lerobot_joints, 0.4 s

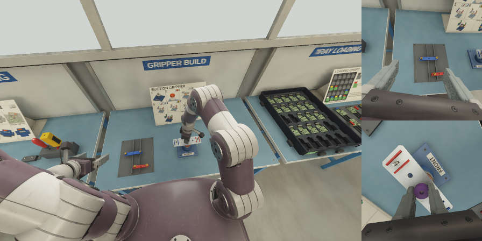R joints -11 38 37 86 -2 19 -49, 437 -116 115, 1 -1 -100, -88 48 -1, 29. L joints 60 -1 30 138 94 39 20, 308 337 307, 66 -12 -75, -20 -98 -1, 94. Torso joints 905. Base. Camera 15 -9 893, 60 -9 -80, -15 -99 0
{"right_j1.pos": -11.1, "right_j2.pos": 37.6, "right_j3.pos": 36.7, "right_j4.pos": 86.5, "right_j5.pos": -1.7, "right_j6.pos": 18.7, "right_j7.pos": -48.9, "right_grip.pos": 31, "left_j1.pos": 60.2, "left_j2.pos": -1.2, "left_j3.pos": 29.9, "left_j4.pos": 137.6, "left_j5.pos": 93.6, "left_j6.pos": 39.1, "left_j7.pos": 19.6, "left_grip.pos": 100, "t1.pos": 904.7, "forward.pos": 0.0, "left.pos": 0.0, "turn_left.pos": 0.0}

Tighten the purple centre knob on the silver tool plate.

{"right_j1.pos": -11.0, "right_j2.pos": 37.4, "right_j3.pos": 37.3, "right_j4.pos": 86.1, "right_j5.pos": -1.1, "right_j6.pos": 18.6, "right_j7.pos": 2.0, "right_grip.pos": 22, "left_j1.pos": 60.1, "left_j2.pos": -1.2, "left_j3.pos": 29.9, "left_j4.pos": 137.7, "left_j5.pos": 93.6, "left_j6.pos": 39.1, "left_j7.pos": 19.6, "left_grip.pos": 100, "t1.pos": 904.7, "forward.pos": -0.1, "left.pos": 0.0, "turn_left.pos": 0.0}
